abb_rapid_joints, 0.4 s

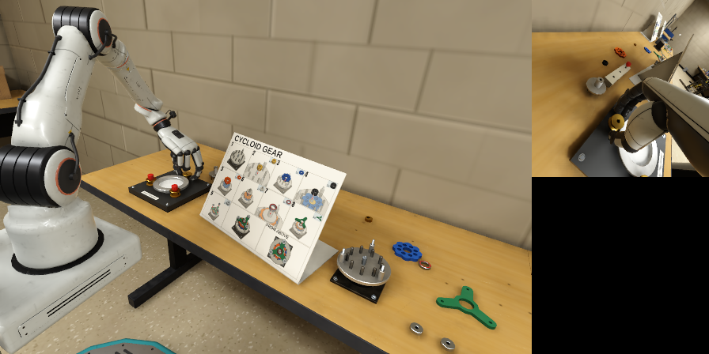R joints -26 38 93 -60 81 108, 616 125 46, 0 0 -100, 9 -100 0, 45, tips 21 33 176, 34 101 178, 9 99 178, -14 57 89, -31 56 80. Torso joints 507. Base. Camera -213 -624 565, 81 39 -43, 46 -89 5
MoveAbsJ [-26.1,38.2,93.4,-60.4,81.3,108.1], vmax, fine, tool0;
g_MoveTo 45.4;
Set_thumb [21.3,33.3,176.5];
Set_index [34.0,100.7,178.3];
Set_middle [9.2,99.3,177.9];
Set_ring [-14.3,57.2,88.7];
Set_little [-30.7,56.2,80.1];
Set_torso [506.9];
Set_base [0.0,0.0,0.0];

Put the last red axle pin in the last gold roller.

MoveAbsJ [-23.1,35.6,90.4,-61.2,87.5,103.3], vmax, fine, tool0;
g_MoveTo 45.2;
Set_thumb [21.3,32.9,176.5];
Set_index [34.0,100.5,178.3];
Set_middle [9.2,99.8,177.9];
Set_ring [-14.2,57.1,93.2];
Set_little [-30.5,56.2,83.1];
